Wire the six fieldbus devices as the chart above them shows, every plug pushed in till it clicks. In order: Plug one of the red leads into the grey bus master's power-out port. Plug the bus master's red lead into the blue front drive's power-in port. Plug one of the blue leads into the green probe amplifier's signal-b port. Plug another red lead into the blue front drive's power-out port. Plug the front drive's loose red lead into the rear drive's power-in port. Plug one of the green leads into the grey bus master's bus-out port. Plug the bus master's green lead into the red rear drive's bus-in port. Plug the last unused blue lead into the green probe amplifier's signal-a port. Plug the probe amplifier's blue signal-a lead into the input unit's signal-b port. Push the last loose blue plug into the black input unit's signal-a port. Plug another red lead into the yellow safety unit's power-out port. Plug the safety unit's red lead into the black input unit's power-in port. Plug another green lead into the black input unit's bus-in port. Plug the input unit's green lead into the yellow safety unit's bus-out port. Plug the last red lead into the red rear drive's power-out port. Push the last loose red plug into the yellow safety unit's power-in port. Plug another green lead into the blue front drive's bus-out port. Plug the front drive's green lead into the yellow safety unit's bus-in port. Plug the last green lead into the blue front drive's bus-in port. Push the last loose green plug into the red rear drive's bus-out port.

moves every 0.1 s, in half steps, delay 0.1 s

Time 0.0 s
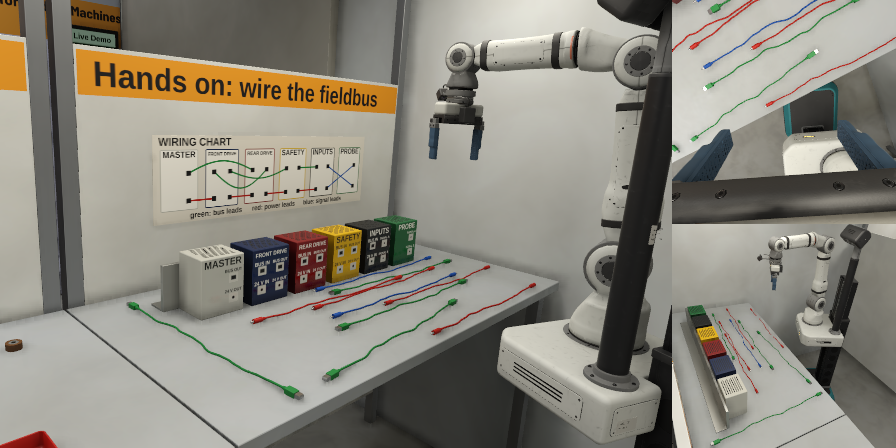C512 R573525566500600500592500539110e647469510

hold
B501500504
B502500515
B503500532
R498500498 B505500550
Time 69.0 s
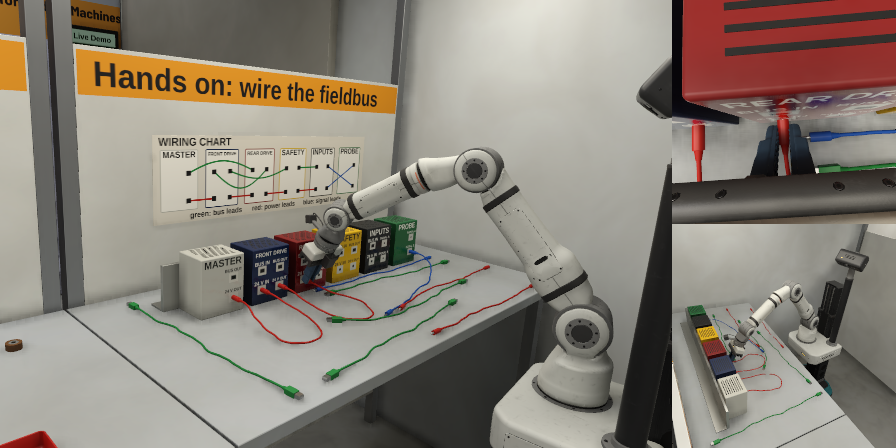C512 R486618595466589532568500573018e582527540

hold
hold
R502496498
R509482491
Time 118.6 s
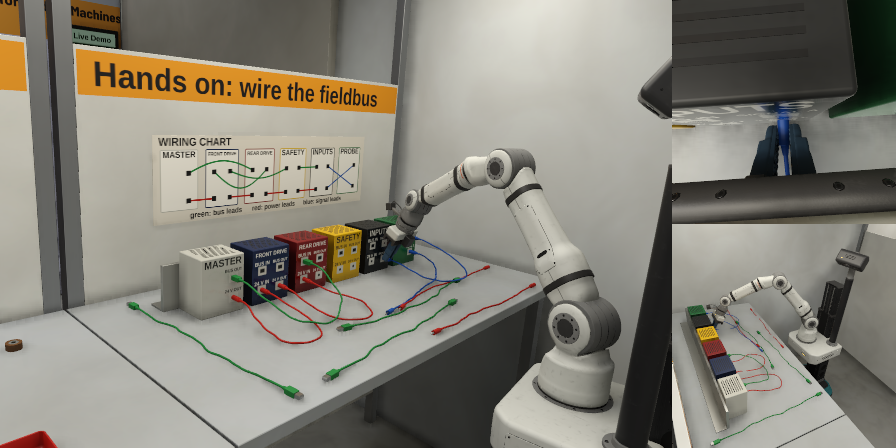C512 R548617661467589530568501573011e608528569

hold
R498500502502500502500
R498500502504500502517
R498498502506500502500
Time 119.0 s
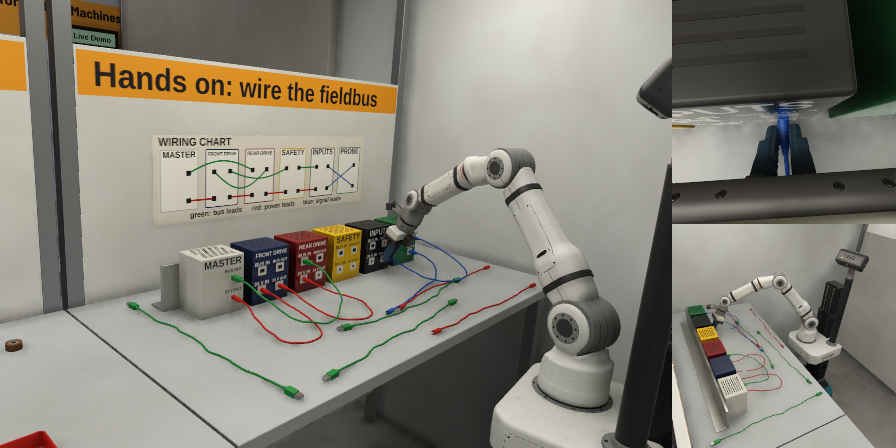C512 R548617661466589531568500573011e609528569

hold
hold
hold
hold
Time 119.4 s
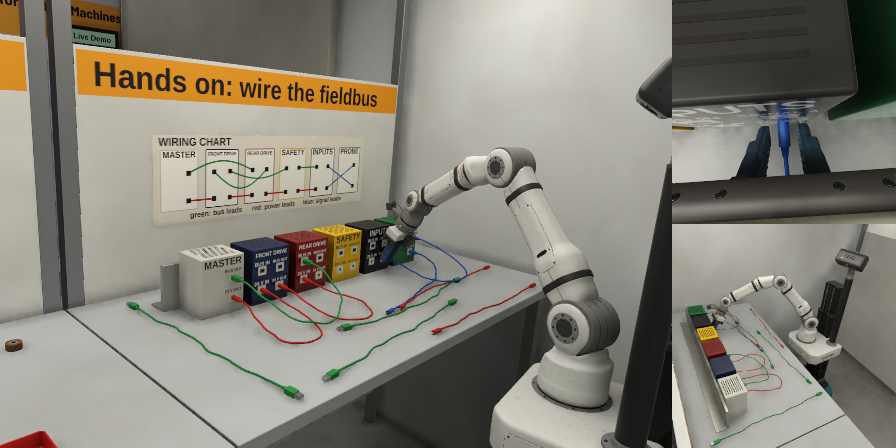C512 R547617661466588532568499573028e609527568

R502498498
R511482491
R518464479500498500500
R519454457500490500500
R515460437498478500500
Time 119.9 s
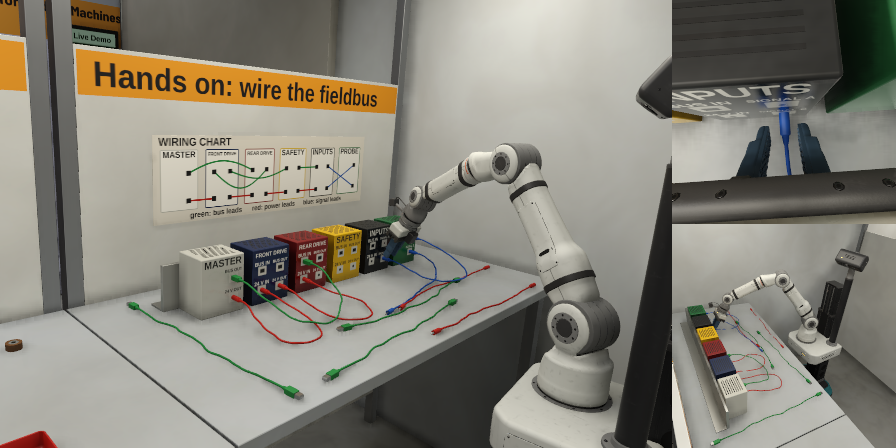C512 R550611656465588531565500576028e612522563

R507470426498470500500
R502482422500464500500
R496492423500462500500
R493496429500462500500
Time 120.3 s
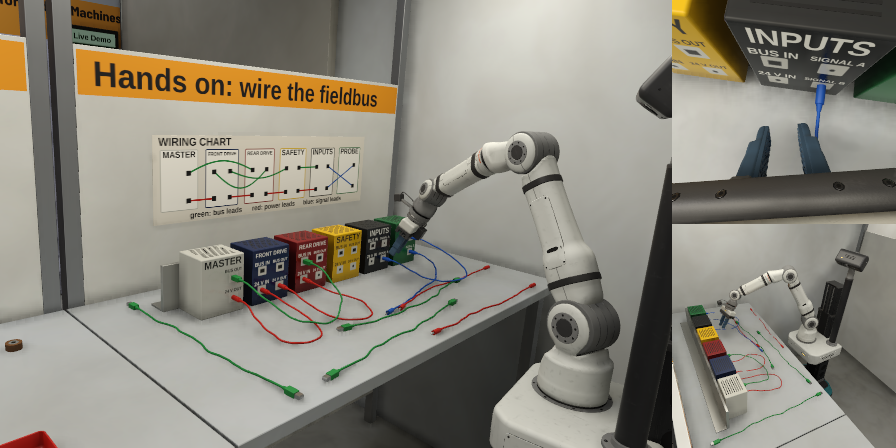C512 R551606640458588521544500590028e617516554

R493498433498462500500
R493500435498462500500
R493500437500462500500
R492502439500462500500
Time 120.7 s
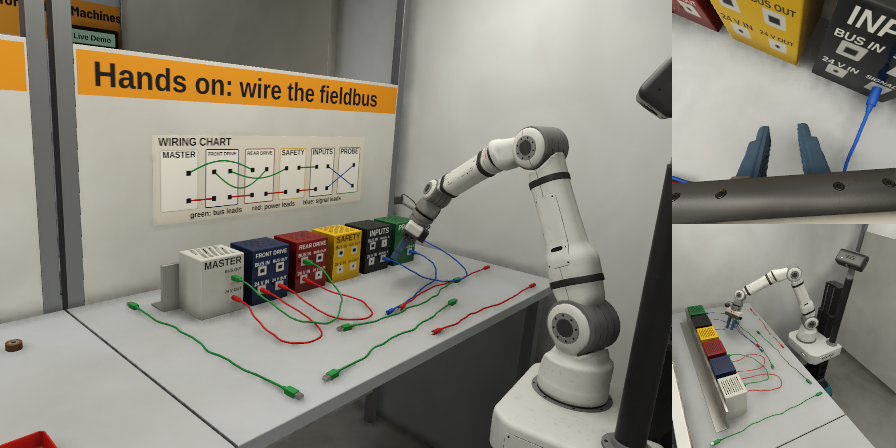C512 R549606625453588508517499599028e619513549

R494500441498462500500
R494500441498462500500
R492500441500462498500
R492502441500462498500
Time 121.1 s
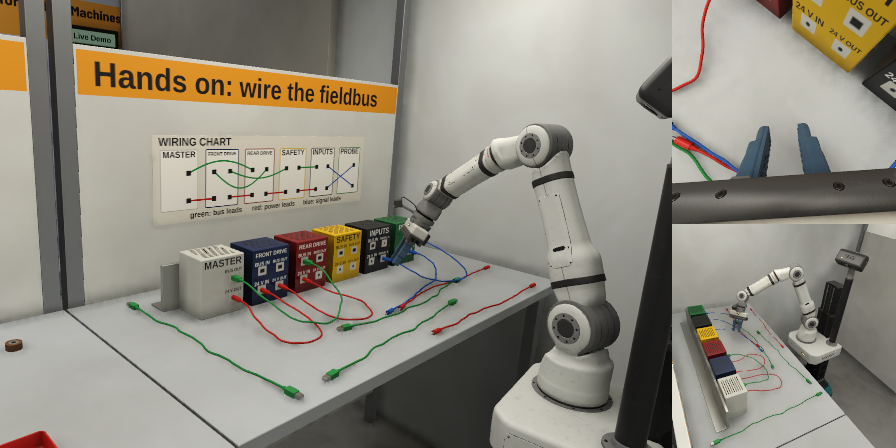C512 R548606612453588495488500599028e619512546

R494502441500462500500
R494500441498462500500
R492500439498462500500
R492500439500462500500
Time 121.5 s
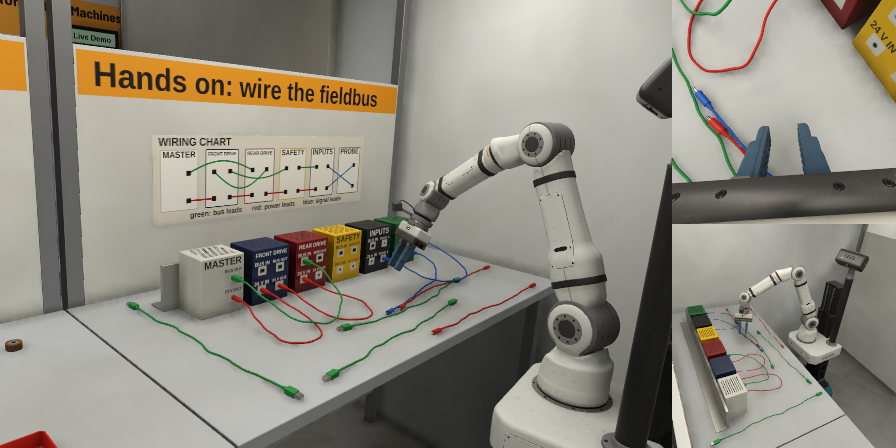C512 R547607599457588481460500592028e619511543

R495500437500462500500
R493502437500464500500
R493506435498462500500
R493510431498462500500
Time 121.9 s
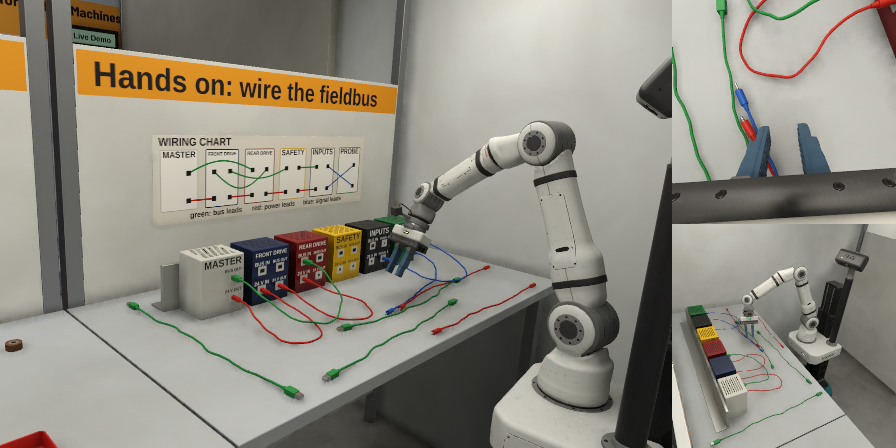C512 R545607585464588470435500576028e617510540

R491518429500462500500
R491528431500464500500
R494540443500468500500
R495546460500474500500
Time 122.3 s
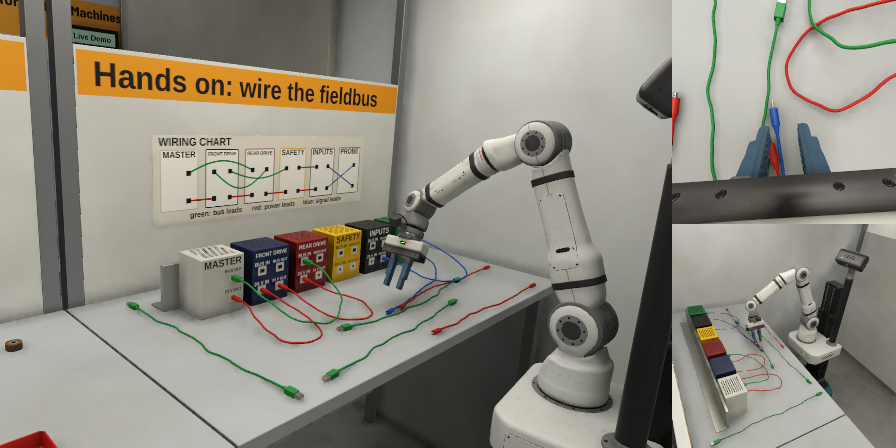C512 R544614571473588462417500556028e614511538

R498544476498486500500
R499536490500494500500
R500520498500498500500
hold
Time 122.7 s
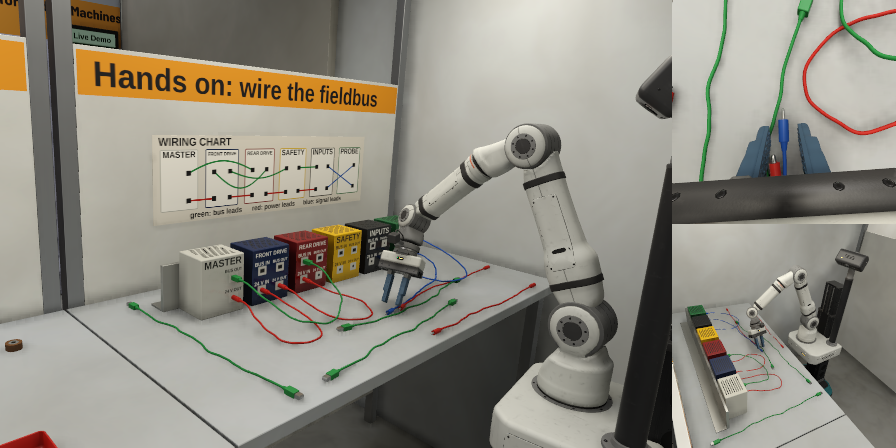C512 R543621568477588459413500550028e610513541

hold
hold
R500500500500500500492
R498500496
R497500492
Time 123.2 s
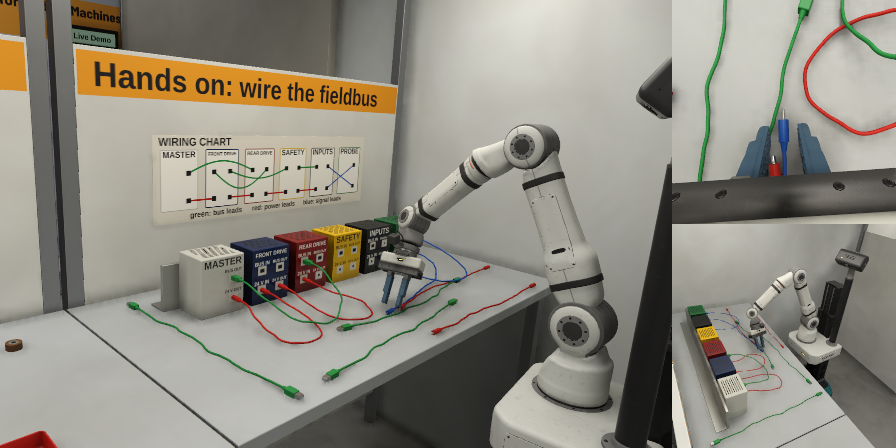C512 R543621568477588459413500550022e610513541

R495500490500502500500
R495500490
R497500490500502500500
R497500490
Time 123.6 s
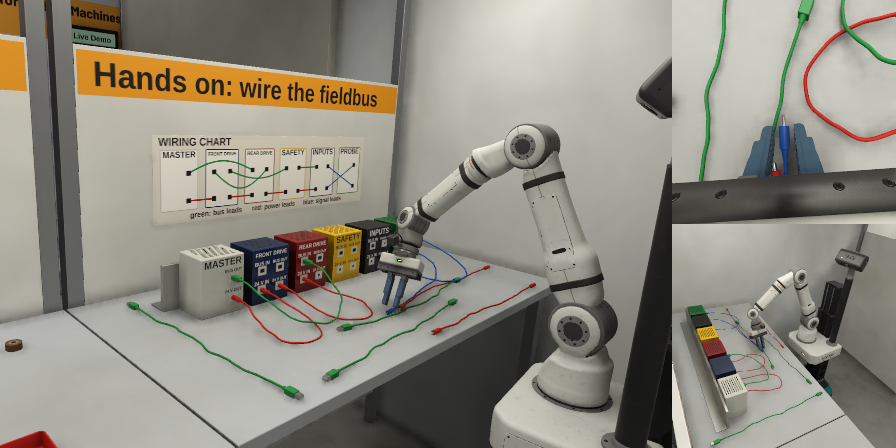C512 R542621565476588460414500551020e610512539

R495500490
R495500492500502500500
R497500492
R497500490500502500500
